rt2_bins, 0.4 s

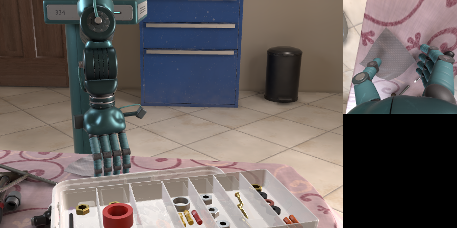R 638 189 443, 2 1 -100, 88 47 2, 90, tips 0 -56 144, 35 52 147, 12 52 147, -12 53 147, -35 52 147. Camera 1595 414 886, -95 -6 -31, -7 100 0

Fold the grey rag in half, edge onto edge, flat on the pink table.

0 125 127 147 128 128 128 75 128 128 127 128 128 128 128 128 128 128 128 128 128 128 128
